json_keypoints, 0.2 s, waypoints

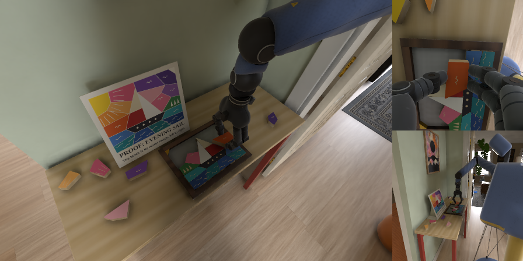R 596 -162 71, -1 0 -100, -93 -36 1, 33, tips 0 -29 176, 15 27 178, -15 27 178. Base. Camera 249 84 629, 57 -21 -80, -26 -96 7
{"arm": {"points": [596.9, -162.3, 190.9, 620.7, -152.4, 70.7, 570.9, -171.5, 71.1], "thumb": [0.0, -28.8, 176.5], "index": [15.2, 26.9, 178.2], "middle": [-15.2, 27.4, 177.9]}, "base": [0.0, 0.0, 0.000]}

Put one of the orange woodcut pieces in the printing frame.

{"arm": {"points": [606.0, -175.0, 177.4, 623.9, -168.1, 57.3, 587.4, -182.2, 57.4], "thumb": [0.0, -22.6, 174.9], "index": [15.2, 22.3, 176.8], "middle": [-15.2, 23.1, 176.9]}, "base": [0.2, 0.2, 0.000]}
